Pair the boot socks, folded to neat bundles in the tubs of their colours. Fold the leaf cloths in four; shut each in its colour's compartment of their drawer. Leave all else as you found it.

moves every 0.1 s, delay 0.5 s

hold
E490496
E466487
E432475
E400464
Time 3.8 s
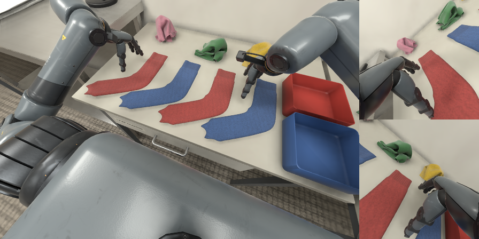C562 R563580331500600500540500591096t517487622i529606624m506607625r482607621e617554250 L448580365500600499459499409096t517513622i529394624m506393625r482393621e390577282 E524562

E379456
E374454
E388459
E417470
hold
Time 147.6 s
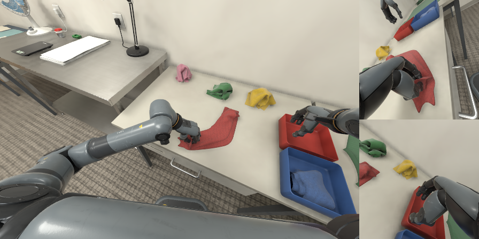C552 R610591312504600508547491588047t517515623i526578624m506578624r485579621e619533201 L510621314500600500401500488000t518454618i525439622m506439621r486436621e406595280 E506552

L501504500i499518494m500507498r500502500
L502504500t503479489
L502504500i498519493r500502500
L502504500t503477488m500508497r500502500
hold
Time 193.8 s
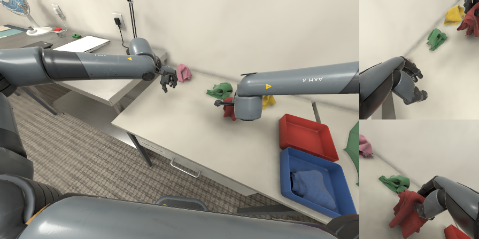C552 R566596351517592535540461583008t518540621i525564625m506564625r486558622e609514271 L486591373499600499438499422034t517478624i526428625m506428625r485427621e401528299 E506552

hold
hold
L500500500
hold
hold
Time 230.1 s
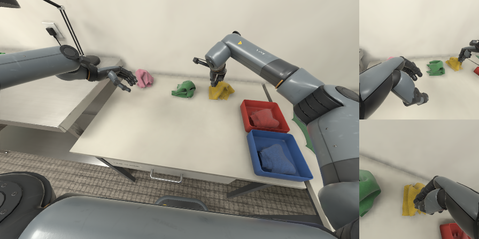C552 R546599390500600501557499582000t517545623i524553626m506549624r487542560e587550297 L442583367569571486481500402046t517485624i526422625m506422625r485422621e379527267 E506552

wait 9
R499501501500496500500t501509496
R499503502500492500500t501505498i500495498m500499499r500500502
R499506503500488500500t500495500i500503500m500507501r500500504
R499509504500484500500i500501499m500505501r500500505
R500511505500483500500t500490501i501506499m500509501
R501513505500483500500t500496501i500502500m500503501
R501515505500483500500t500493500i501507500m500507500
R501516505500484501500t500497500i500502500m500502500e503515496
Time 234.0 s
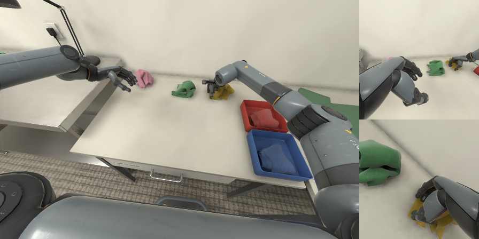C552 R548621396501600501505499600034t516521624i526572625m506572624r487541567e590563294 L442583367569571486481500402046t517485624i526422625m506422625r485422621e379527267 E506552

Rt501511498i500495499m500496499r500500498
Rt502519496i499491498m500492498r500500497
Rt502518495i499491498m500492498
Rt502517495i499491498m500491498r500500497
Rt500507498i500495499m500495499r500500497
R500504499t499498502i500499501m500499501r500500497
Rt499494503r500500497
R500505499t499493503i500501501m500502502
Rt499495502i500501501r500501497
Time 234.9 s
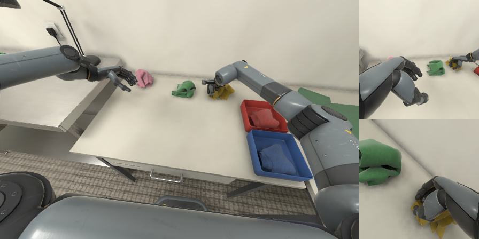C552 R548621396501600501504499600010t518537620i525564623m506565622r487541564e590563294 L442583367569571486481500402046t517485624i526422625m506422625r485422621e379527267 E506552

Rt499495502i500502501r500500499
Rt499493502i500504501m500503502r500499503
Rt499490502i501506501m500505502r500498506
Rt499489502m500505502r500499506
Rt499489502i500505501m500506502r500500505
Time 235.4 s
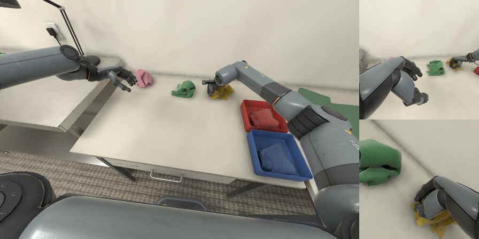C552 R548621396500600501505499600004t518539621i525560623m506561622r487541560e590563294 L442583367569571486481500402046t517485624i526422625m506422625r485422621e379527267 E506552

Rt500490502i500504501m500506502
Rt500493502i500501501m500503502
R501506499t500500501i500499500m500500501
Rt501507499i500496499m500496499r500501498
Rt501513497i499493498m500494498r500500497
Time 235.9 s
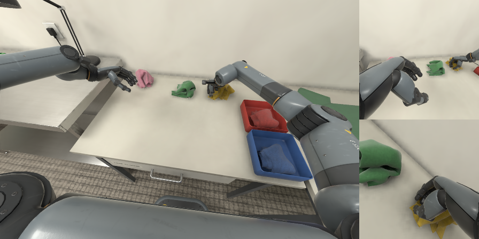C552 R548621396500600501504499600013t517534622i525564624m506563623r487539564e590563294 L442583367569571486481500402046t517485624i526422625m506422625r485422621e379527267 E506552

R501506500t502519494i499491497m500491497r500500497
Rt502516494i499492497m500492497r500500497
Rt502518492i499490497m500491496r500500497
R500504499r500500497
Rt502515494r500500497
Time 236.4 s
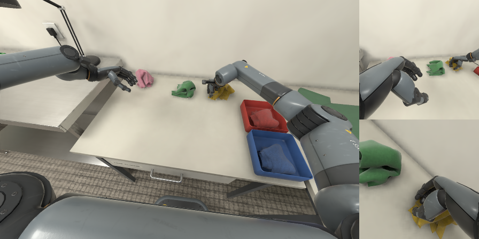C552 R548621396500600501504499600018t517531623i525565625m506564624r487540566e590563294 L442583367569571486481500402046t517485624i526422625m506422625r485422621e379527267 E506552

R500505499t501513495i499492498m500493498
Rt501509497i499493499m500495499r500501497
R500506499t500506498i500495499m500496499
R500506499499500500500t501508497i499494498m500495498
Rt500508497r500501499
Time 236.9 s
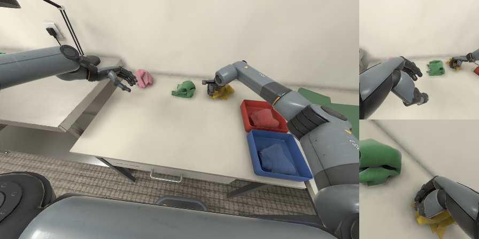C552 R548621396500600501505499600000t518544620i525559623m506557622r487540561e589563294 L442583367569571486481500402046t517485624i526422625m506422625r485422621e379527267 E506552

Rt501515494i499490497m500492497
Rt503522489i499487495m500488494
Rt503525487i499485494m500487493r500501500
Rt503526486i499484494m500486493
hold
Rt503526486
R500506499t503527486i499483493m500486493
hold
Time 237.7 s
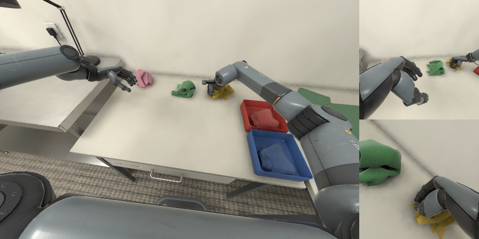C552 R548621396500600501505499600000t518543621i525558624m506556623r486542557e590563294 L442583367569571486481500402046t517485624i526422625m506422625r485422621e379527267 E506552

hold
Rm500485492r500500499
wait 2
R500496499
R500489498
R500479498
R499471495501500500500
R498466494502500500500t503527485
R499467493503500500500
R499468493503500500500
R499468492503500500500
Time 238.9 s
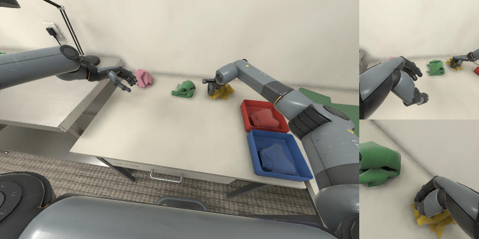C552 R548619395500600500504500600000t518544621i525559624m506555623r486543556e590562293 L442583367569571486481500402046t517485624i526422625m506422625r485422621e379527266 E506552

R497468491503500500500
R497469490503500500500
R497469489503500500500
R497470489503499499500
R497470488504500499500
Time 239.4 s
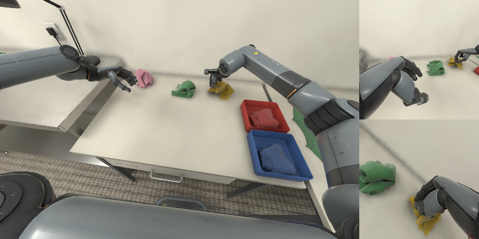C552 R547602392500600505505495600000t518544621i525559624m506555623r486543556e596555291 L442583367569571486481500402046t517485624i526422625m506422625r485422621e379527266 E506552

R496471487503500500500e508491494
R495472486503500500500e507492495
R494472486503500500500e506492496
R493472484503500500500
R493473483503500500500
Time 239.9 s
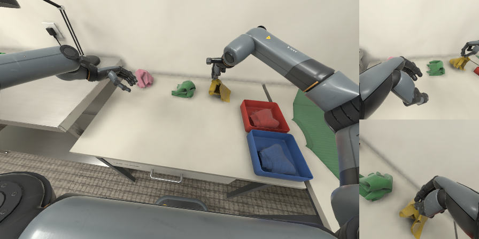C552 R546585387501599511504489599000t518544621i525559624m506555623r486543556e601548288 L442583367569571486481500402046t517485624i526422625m506422625r485422621e379527267 E506552

R491473482502500500500
R490473482502500500500
R489473482503500500500
R489475481503500499500
R490474481503500499500
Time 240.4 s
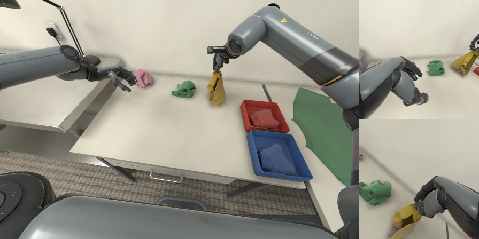C552 R543570380501598518504482598000t518544621i525559624m506555623r486543556e605543285 L442583367569571486481500402046t517485624i526422625m506422625r485422621e379527267 E506552

R489474482503500500500
R488475483504500500500
R487476483504500500500
R488478484504500500500
R489481486503500500500
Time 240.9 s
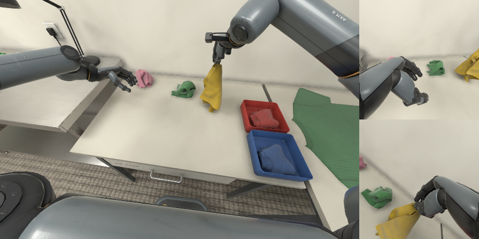C552 R537556370501597524504476597000t518544621i525559624m506555623r486543556e606537283 L442583367569571486481500402046t517485624i526422625m506422625r485422621e379527267 E506552

R492486489503500499500
R494490492
R497495496
hold
R500500500
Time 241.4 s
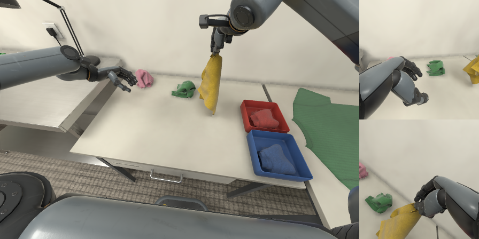C552 R531543361501595531504469595000t518544621i525559624m506555623r486543556e605531283 L442583367569571486481500402046t517485624i526422625m506422625r485422621e379527267 E506552

hold
hold
hold
hold
hold
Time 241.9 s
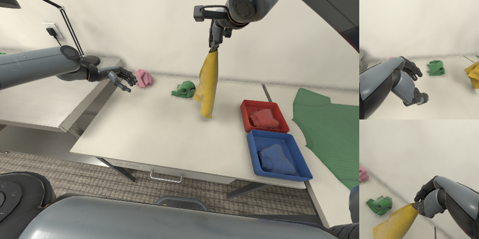C552 R528538357502594533504467594000t518544621i525559624m506555623r486543556e604529283 L442583367569571486481500402046t517485624i526422625m506422625r485422621e379527267 E506552

hold
hold
hold
hold
hold
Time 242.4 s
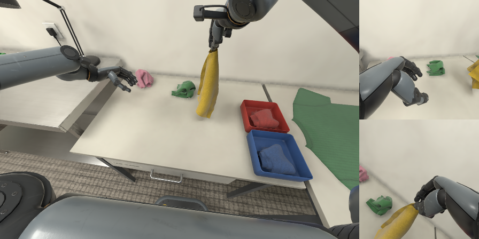C552 R528538357502594533504467594000t518544621i525559624m506555623r486543556e604529283 L442583367569571486481500402046t517485624i526422625m506422625r485422621e379527267 E506552

hold
hold
hold
hold
hold
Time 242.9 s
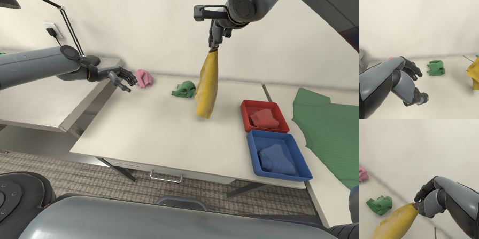C552 R528538357502594533504467594000t518544621i525559624m506555623r486543556e604529283 L442583367569571486481500402046t517485624i526422625m506422625r485422621e379527267 E506552

hold
hold
hold
hold
hold
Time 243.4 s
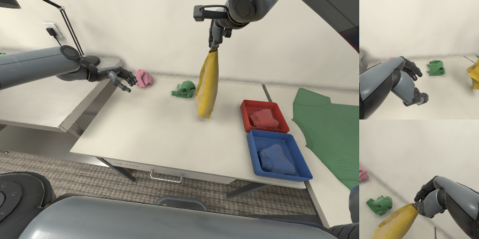C552 R528538357502594533504467594000t518544621i525559624m506555623r486543556e604529283 L442583367569571486481500402046t517485624i526422625m506422625r485422621e379527267 E506552

hold
hold
hold
hold
hold
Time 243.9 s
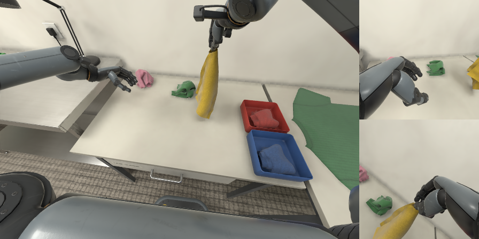C552 R528538357502594533504467594000t518544621i525559624m506555623r486543556e604529283 L442583367569571486481500402046t517485624i526422625m506422625r485422621e379527267 E506552

hold
Ri499482492
hold
hold
hold
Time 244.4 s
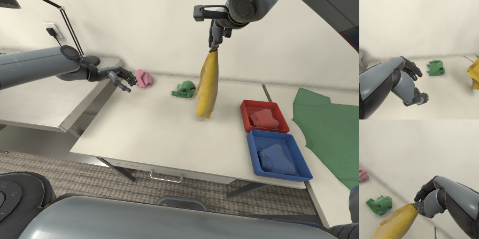C552 R528538357502594533504467594000t518544621i525559624m506555623r486543556e604529283 L442583367569571486481500402046t517485624i526422625m506422625r485422621e379527267 E506552

hold
hold
hold
hold
hold
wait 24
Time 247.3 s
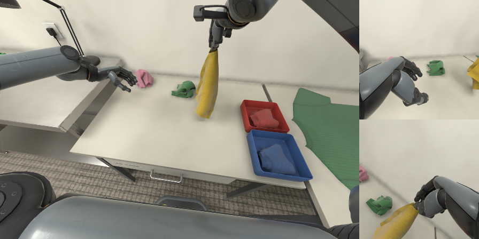C552 R528538357502594533504467594000t518544621i525559624m506555623r486543556e604529283 L442583367569571486481500402046t517485624i526422625m506422625r485422621e379527267 E506552

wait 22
L508501502499500497500i500501500
L516503504499500494500t500499500m500501500r500502500
L524505506499500491500t501495499i500503499m500502499
L531505507498500488500t500497500i500503500m500503500r500502500
L534506507497500487500t500495500i500503500m500502500r500502500
L534506506497500487500t501489498i499507499m500504499r500503500e504522516
L534506506498500488500t500498500i500502500m500501500e503530513
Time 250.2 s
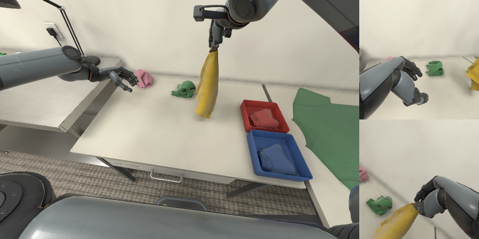C552 R528538357502594533504467594000t518544621i525559624m506555623r486543556e604529284 L445584367571568485480500402046t517485624i526422625m506422625r485422621e379528268 E506552

L533506506498499488500t500493499i500505499m500504499r500503500e504532514
L533505505498499487500t499504501i500499500m500501500e506531512
L534504503498500487500t500499500i500501500r500502500e507534511
L534504502498500489500t500504501i500498501m500500501e509533511
L533503502498499492500t500501500m500499500e510529510
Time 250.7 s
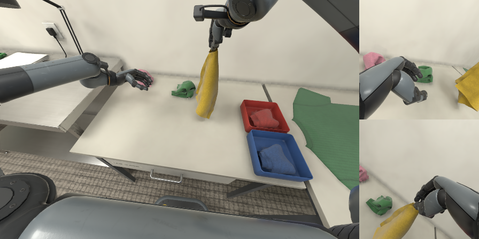C552 R528538357502594533504467594000t518544621i525559624m506555623r486543556e604529283 L462586370584551483480500402031t517475623i526429624m506426624r485425621e381535276 E506552

L534503500499499494500t500502500m500501500e511525510
L535503500499500495500i500501500
L535503500499500495500
L535503499500499495500
L532502498500499496500
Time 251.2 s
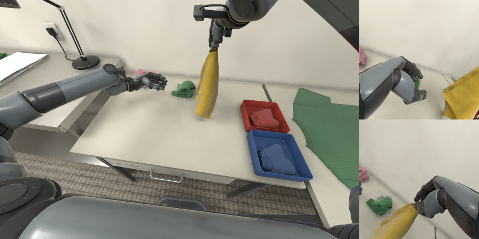C552 R528538357502594533504467594000t518544621i525559624m506555623r486543556e604529283 L481588373593531481480500402032t517477623i526429625m506428625r485428621e385553283 E506552

L528501498499500496500r500501500
L522500499499500497500t500496500i500503500m500501500
L515501499500500498500t500499500i500501500
L507500500
Li500499500
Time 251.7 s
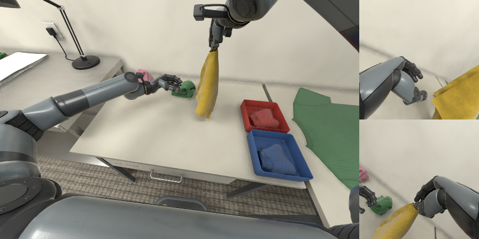C552 R528538357502594533504467594000t518544621i525559624m506555623r486543556e604529283 L499589372596521481481500402033t517478623i526429625m506429624r485428621e392562289 E506552

Li500499500
hold
hold
hold
hold
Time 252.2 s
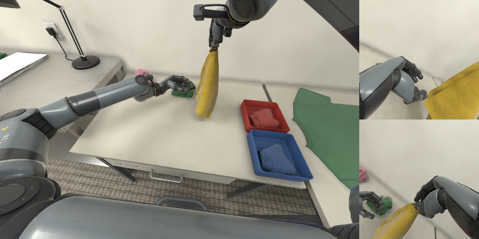C552 R528538357502594533504467594000t518544621i525559624m506555623r486543556e604529283 L508589372597517481480500402030t517476623i526430625m506430624r485429621e396565294 E506552

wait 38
L504500500
L507501500
L510502500
L512502500
L513502499
L513503499
L513503498
L513502498
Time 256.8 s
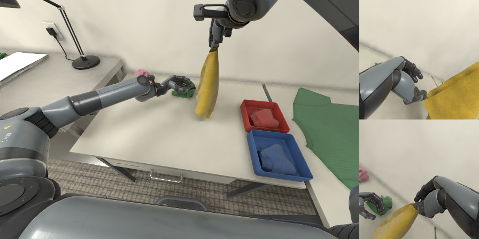C552 R528538357502594533504467594000t518544621i525559624m506555623r486543556e604529283 L510590372597517481480500402031t517477623i526430625m506430624r485429621e397565295 E506552

L513502497
L513501498
L511501497
L510501497
L508501498
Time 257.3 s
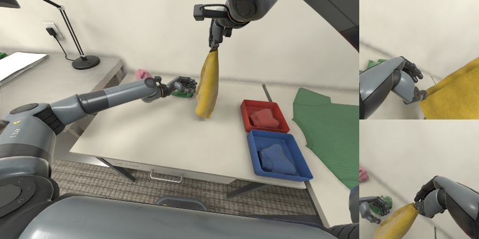C552 R528538357502594533504467594000t518544621i525559624m506555623r486543556e604529283 L517591372597517481480500402031t517477623i526430625m506430624r485429621e401564298 E506552

L506501498
L503500499
hold
hold
hold
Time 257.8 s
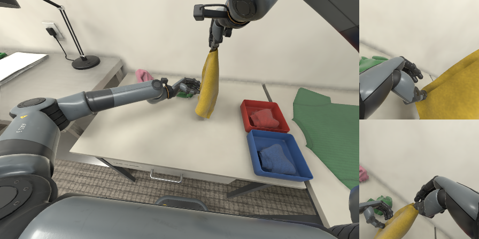C552 R528538357502594533504467594000t518544621i525559624m506555623r486543556e604529283 L523592370597517481480500402031t517477623i526430625m506430624r485429621e404562301 E506552

hold
hold
hold
hold
hold
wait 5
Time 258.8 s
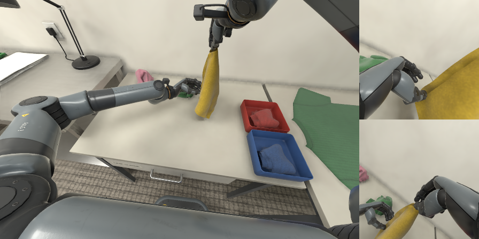C552 R528538357502594533504467594000t518544621i525559624m506555623r486543556e604529283 L524592370597517481480500402031t517477623i526430625m506430624r485429621e405562302 E506552

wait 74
R500499500501499500500 L493500501499500499500
R501497499501498500500 L486499503499501498500
R501495499501497501500 L479499504499502497500
R501494499501497501500 L475499504499502496500e491529481
R501493500500497500500 L475500504499502495500e494527482
R501492500500496500500 L479500503499503495500e498524486
R501492499501495501500 L485499503498505494500e504523490
R501491498501494500500 L489499502498506492500e508523492
R501489497500493500500 L490499500497506491500e510522493
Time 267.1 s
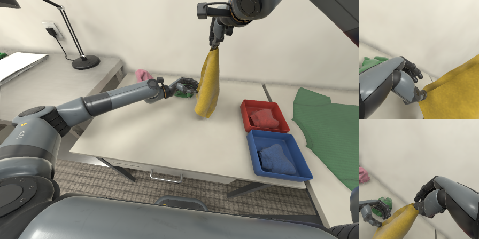C552 R528536357500594535501465594000t518544621i525559624m506555623r486543556e605529282 L518592371597514479479500402031t517477623i526430625m506430624r485429621e403567298 E506552

R501488497500492500500 L490500499497507491500e512523493
R501487496500492500500 L491500498497507491500e514522494
R502486496500493500500 L492500498497507491500e514518496
R502487496500493500500 L494499498497507491500e515516497
R501487495500493500500 L495499498496507492500e516515497
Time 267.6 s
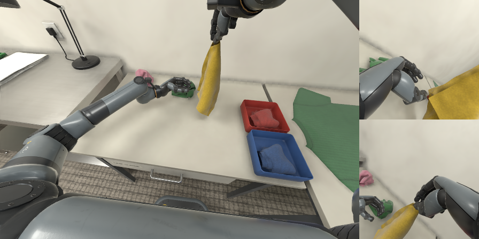C552 R529532357497594535493465593000t518544621i525559624m506555623r486543556e607529281 L508591373596502471471499404031t517477623i526430625m506430624r485429621e403580291 E506552

R501487495499493501500 L496499497496507492500e515512498
R500486495500493501500 L497498496497506492500e515511499
R500487495500492500500 L498498496496507492500e516511499
R500488496500492500500 L499498496496507492500
R500488496500492500500 L500497496495507492500
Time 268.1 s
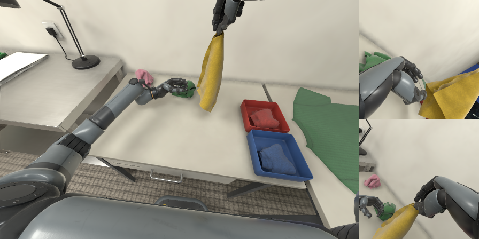C552 R529525355492594535479465591000t518544621i525559624m506555623r486543556e609528279 L504590371590485459459500409031t517477623i526430625m506430624r485429621e410590289 E506552

R500489496500492500500 L501496495495507492500e513505501
R500488496500492500500 L502495494495507493500e515507500
R501488495500492500500 L502495494495507493500e513505500
R501490496500493500500 L502495495496506494500e511504501
R500492497500494500500 L502495496496505494500e511504500
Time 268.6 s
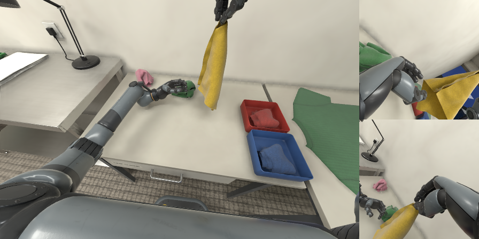C552 R529518352487594533467465588000t518544621i525559624m506555623r486543556e609528278 L502589369581469450448500415031t517477623i526430625m506430624r485429621e418596288 E506552

R499493497500495500500 L502496496497504495500e510504499
R499495497500496500500 L501498497498503497500e508504499
R500497498 L501499498499502499500
L500499499
hold
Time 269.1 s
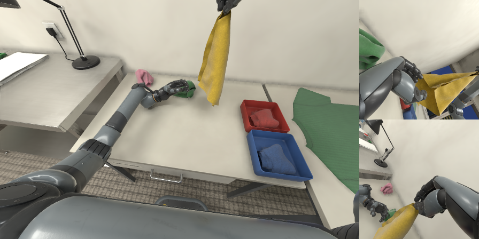C552 R529512350483594531455465582000t518544621i525559624m506555623r486543556e609529278 L503586366570454445438500422031t517477623i526430625m506430624r485429621e424599289 E506552

hold
hold
R500500500
hold
hold
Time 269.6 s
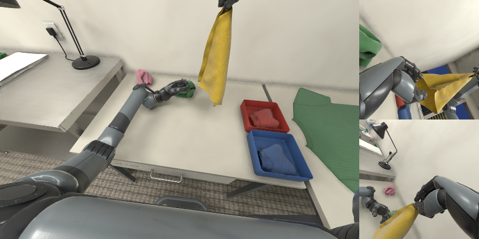C552 R529511349481594530451465580000t518544621i525559624m506555623r486543556e609529279 L503585365566450443435500424031t517477623i526430625m506430624r485429621e428601288 E506552

hold
hold
hold
hold
hold
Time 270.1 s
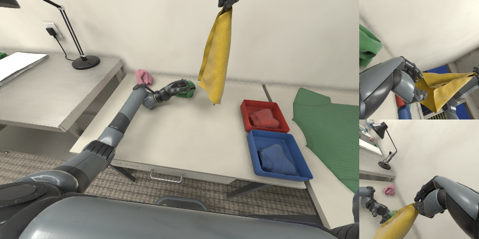C552 R529511349481594530451465580000t518544621i525559624m506555623r486543556e609529279 L503585365566450443435500424031t517477623i526430625m506430624r485429621e427601288 E506552

hold
hold
hold
hold
hold
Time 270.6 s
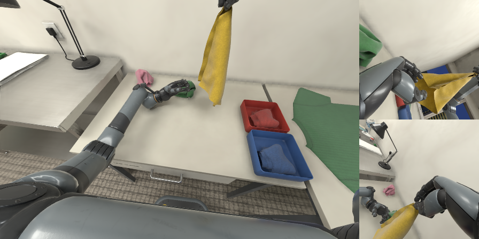C552 R529511349481594530451465580000t518544621i525559624m506555623r486543556e609529279 L503585365566450443435500424031t517477623i526430625m506430624r485429621e427601288 E506552

hold
hold
hold
hold
hold
hold
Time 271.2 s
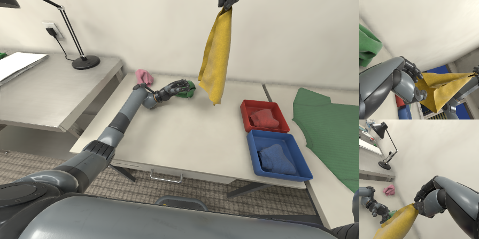C552 R529511349481594530451465580000t518544621i525559624m506555623r486543556e609529279 L503585365566450443435500424031t517477623i526430625m506430624r485429621e427601288 E506552

hold
hold
hold
hold
hold
